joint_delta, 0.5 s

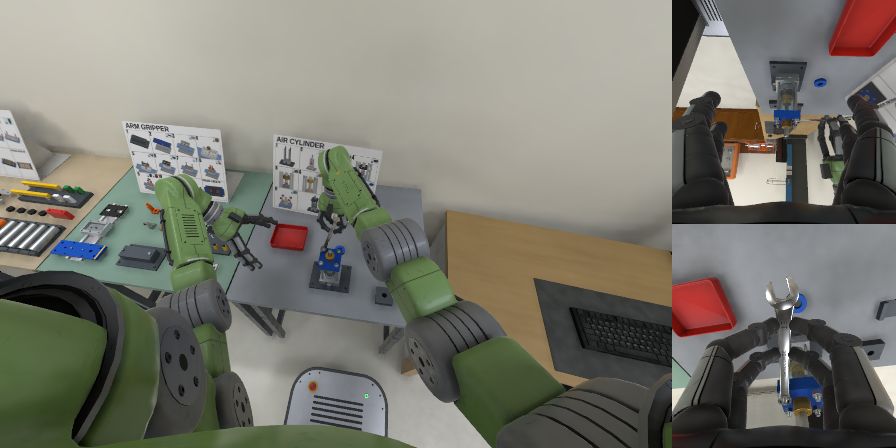R joints -28 45 29 14 146 113 -91, 581 90 145, -10 1 -100, -14 -99 0, 8, tips 19 -11 145, 18 13 146, -18 11 146, -18 -11 146. L joints 34 -13 82 29 143 165 -96, 449 281 201, 0 -65 -76, 100 0 0, 126, tips 18 74 147, 18 -74 147, -18 -74 147, -18 74 147. Torso joints 806. Base. Camera 107 13 823, 58 8 -81, 14 -99 0

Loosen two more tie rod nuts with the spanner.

R498459546515490507499492t500533478i500453464m500455464r500545465 L500500499501500500501500 B500500500
